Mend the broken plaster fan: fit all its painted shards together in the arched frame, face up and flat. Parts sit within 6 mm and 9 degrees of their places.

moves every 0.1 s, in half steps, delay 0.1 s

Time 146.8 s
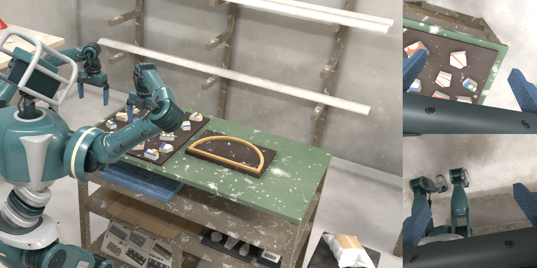C531 R466724630500600500591500459110e488674558 L407734690499600500409500542110e336702693

hold
R500494500 L500494500
R500482500e500482500 L500482500e500482500
R500468500e500466500 L500468500e500466500
R500466500e502464500 L500466500e500464502
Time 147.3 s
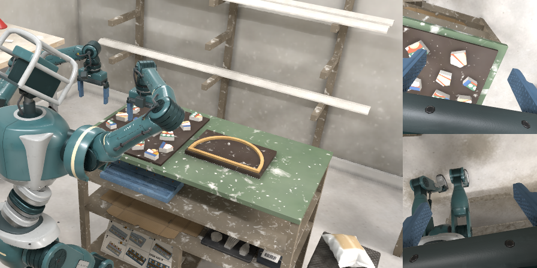C531 R466721630500600500591500459110e488673558 L407731690500600500409500542110e336701693

R500480500e502478500 L500480500e500478500
L500494500
hold
hold
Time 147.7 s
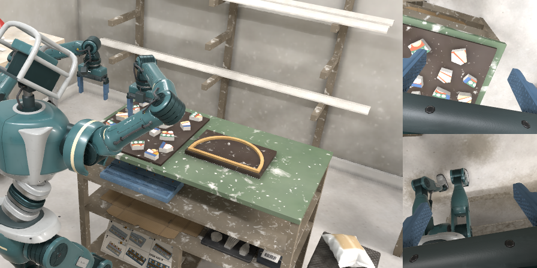C531 R466718630500600500591500459110e488668558 L407727690499600500409500542110e336696693

hold
hold
B500500496
B500499489
B501499481
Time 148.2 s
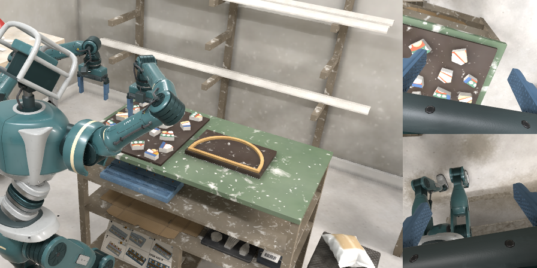C531 R466718629500600500591500458110e488668558 L408727690500600500409500542110e336696693

B501499474
B501498467
B501498459
B502497452
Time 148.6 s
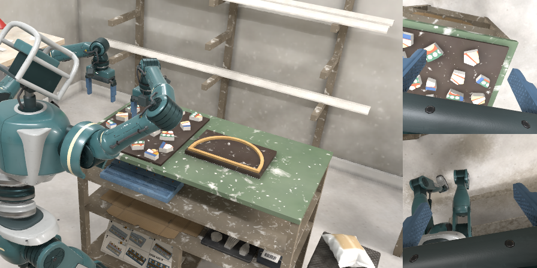C531 R471718622500600500587500450110e486668549 L417727687500600500413500550110e345696696

B502497446
B502497440
B502497434
B503496429
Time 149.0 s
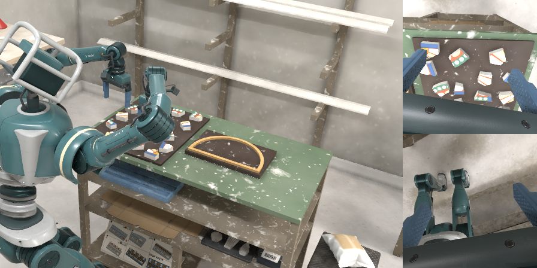C531 R477718605500600500577500437110e481668532 L435727678499600500423500564110e364696699

B503496425
B503496422
B502495419
B502495418
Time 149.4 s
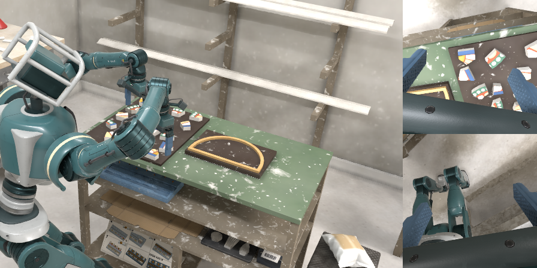C531 R481718581500600500561500421110e469668510 L457727662499600500439500579110e392696698

B503495416
B503496415
B503495415
B503495415
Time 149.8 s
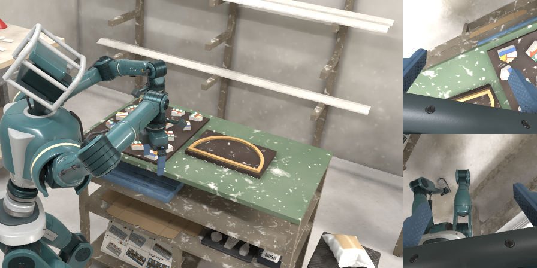C531 R478718551500600500537500407110e444668483 L478727635499600500464500593110e429696686

B503495417
B502496419
B502496422
B502496426
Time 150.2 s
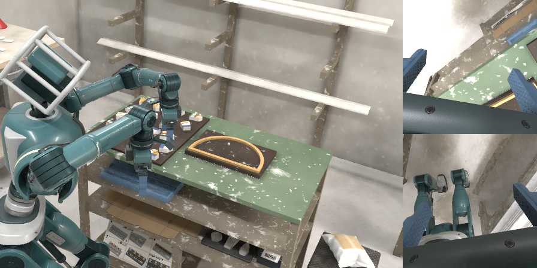C531 R471718529500600500516500401110e426668472 L488727611499600500484499599110e448696674

B503496430
B503497435
B502497441
B501497447
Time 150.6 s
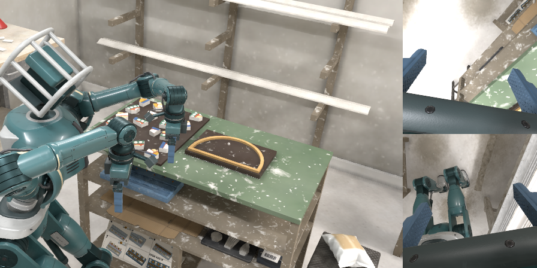C531 R460718510500600500496500400110e403668463 L493727587500600501505499600110e467696656

B501497453
B502498459
B502498466
B501499474
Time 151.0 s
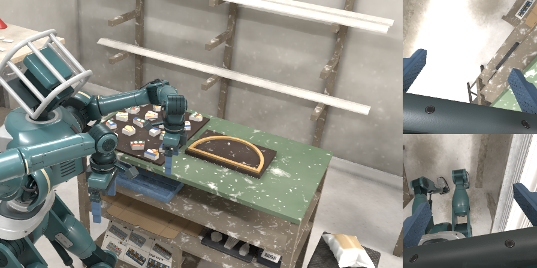C531 R450718499500600500482500402110e387668460 L494727571500600501518499598110e478696642

B500499482
B500499490
B503499496
B511497500
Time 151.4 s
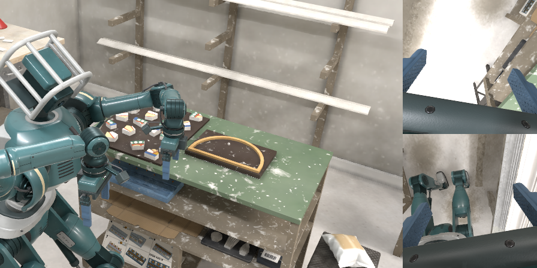C531 R446718496500600500478500403110e380668460 L493727565500600501523500597110e482696636

B524493500
B538489500
B549485500
B556483500
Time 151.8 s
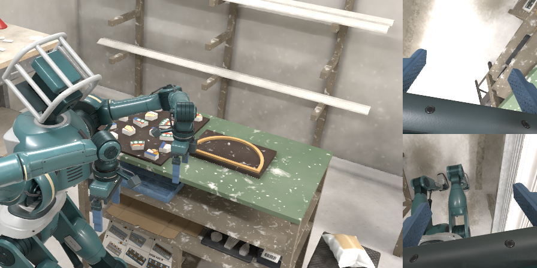C531 R457718490500600500478500403110e388668455 L504727560500600500522500597110e490696631

B558483500
B555484499
B549486500
B540488500
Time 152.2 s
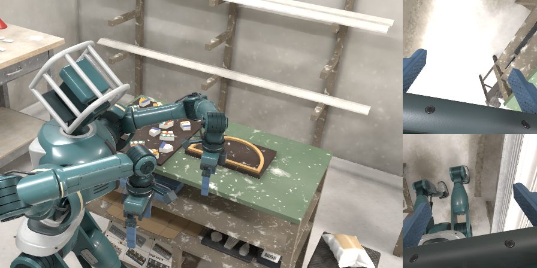C531 R481718476500600500478500403110e415668440 L528727546500600501523500597110e517696616

B527492500
B512496500
hold
hold
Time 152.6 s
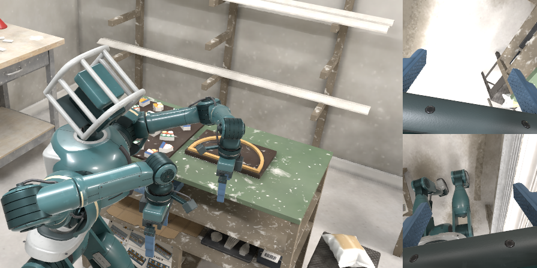C531 R488718472500600500478500403110e421668436 L535727542500600501522500597110e523696612

hold
hold
hold
hold
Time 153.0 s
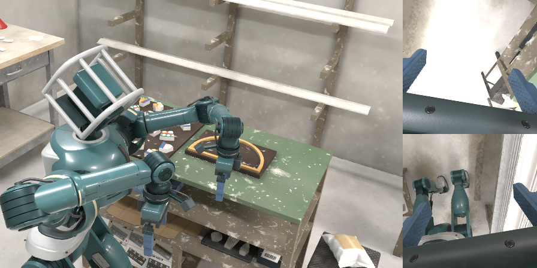C531 R487718473500600500478500403110e421668437 L534727542500600500522500597110e523696613

hold
L498500500
L492500497499498504500
L485500491497498508500
L478500488494496509500
L466500484494494513500e505518493
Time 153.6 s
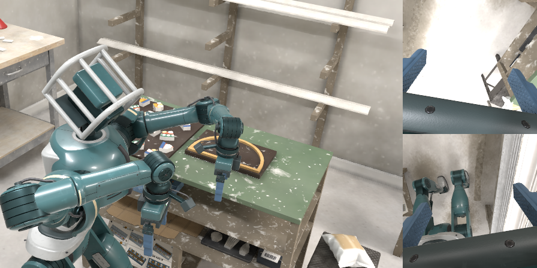C531 R487718473500600500478500403110e421668436 L533727541497600499522501598110e523696612

L457498481493492519500e508526489
L451494478492492525500e506528489
L443490478491492529500e506530489
L435486479491490533500e506536487
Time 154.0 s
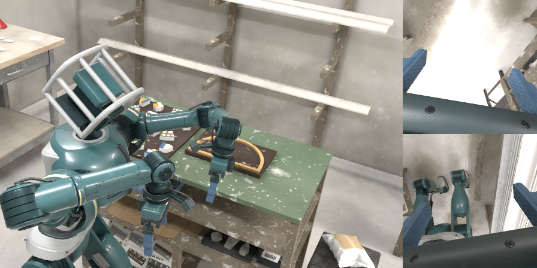C531 R487718473500600500478500403110e421668436 L524727538484599493516509598110e524700610

L428478482492488537500e506538487
L423472487493488541500e505544483
L422462493494488546500e505548485
L423454501498490550500e503554482
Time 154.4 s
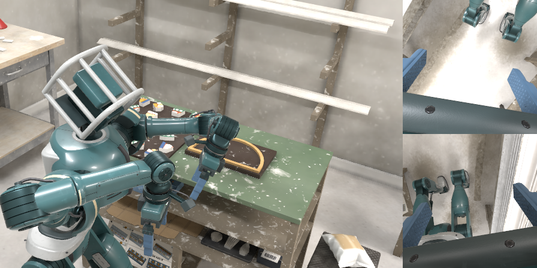C531 R487718473500600500478500403110e421668436 L509722534460590485504518598110e525708607

L425444512501492555500e501556484
L431438523505494558500e499564484
Re500498500 L442430535508496560500e495566481
L453426551512500563500e491572480
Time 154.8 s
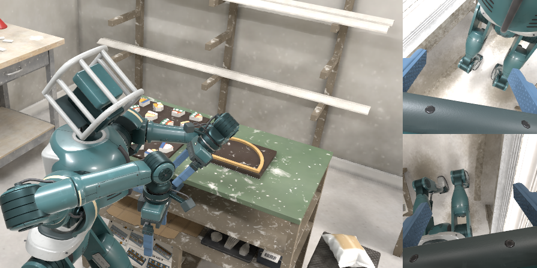C531 R487718472500600500478500403110e421668437 L493711536430569481490517598110e526720604

L467422567514504561500e487572482
L482426582516510561500e483578481
L498432599517516559500e477578482
L515442618517522558500e472580485
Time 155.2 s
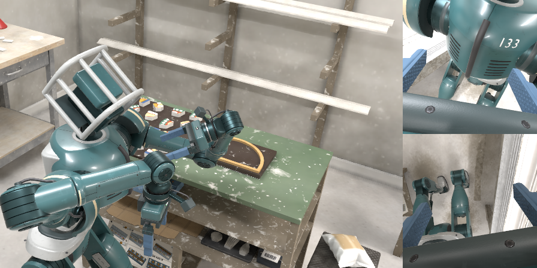C531 R487718473500600500478500403110e421668437 L486694549406533488488502599110e523735600

L530454639514528553500e468580487
L541472659507534546500e463578490
L546494676494538537500e464568496
L543516692481538527500e467560505
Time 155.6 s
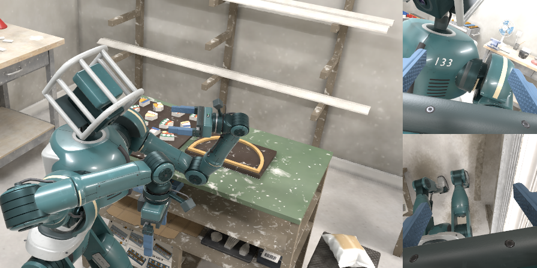C531 R487718473500600500478500403110e421668436 L491684578400496507507492599110e517752598

L534536698469538517500e472548512
L520552698457534505500e477536518
L507564690450530498500
L494574682444528493500
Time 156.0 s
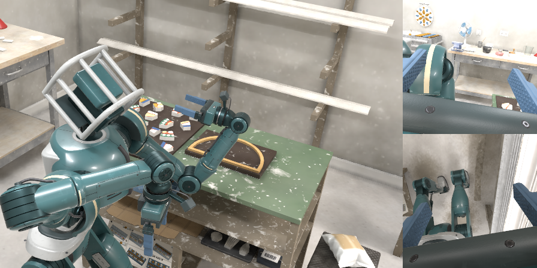C531 R487718473500600500478500403110e421668436 L498691619407487534532515594110e511762601

L484580670443528489500e493512527
L474582660440526482500e501500533
L462580654437526475500e513484533
L450572642436524471500
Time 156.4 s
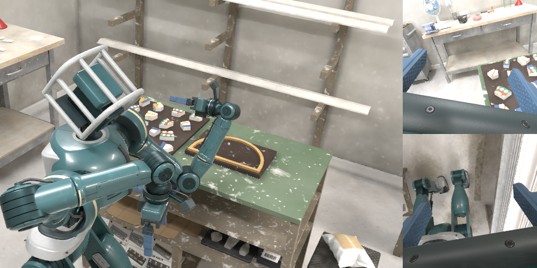C531 R487718473500600500478500403110e421668436 L494708656415513550550546573110e509765607

L437560621436524467500
L432546594442522468500e550416518
L434536566450520473500e549404512
L441536549453520478500e543400511
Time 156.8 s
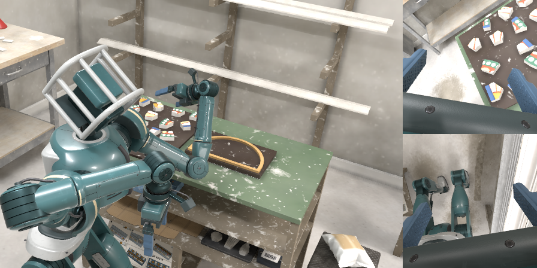C531 R487718473500600500478500403110e421668436 L482721681430553548571558540110e517754613

L447540536459520479500e533402511
L453548527461522479500e525404510
L461554518463522480500e518406511
L470560509467524478500e512410512
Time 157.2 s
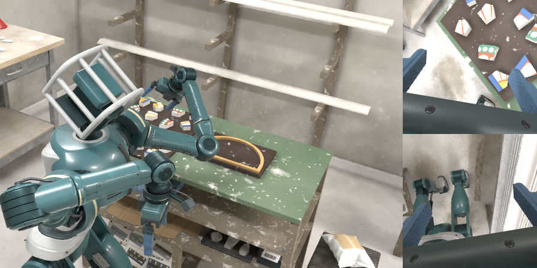C531 R487718473500600500478500403110e421667436 L470730690447577535584553511110e524733615

L479562503469524479500e508414513
L486564498473524479500e502420512
L495562493475524480500e496424513
L502560488477522480500e494428513
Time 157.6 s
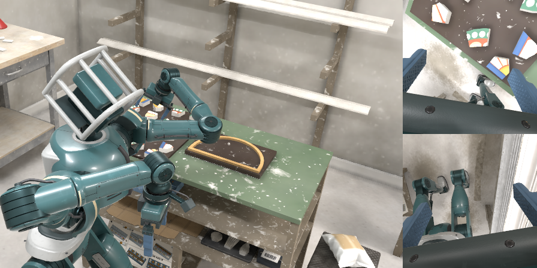C531 R487718473500600500478500402110e421668436 L465744691465591523591538486110e525715618

L507558483479522482500e489438514
L511552480481520483500e488440512
L516548478483520483500e486448512
L518542479486518484500e486452512
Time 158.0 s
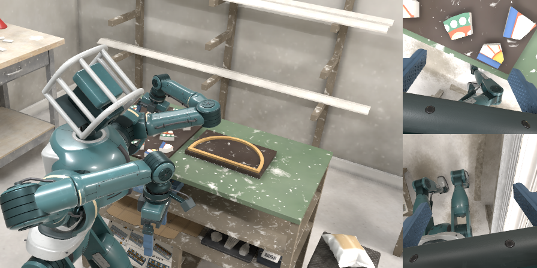C531 R487718473500600500478500403110e421668436 L467756687481597512592522466110e523701621

L517538481488516486500e486458510
L517532481490514488500e486464510
L517526481492514489500e489470508
L517520485493512491500e490474509
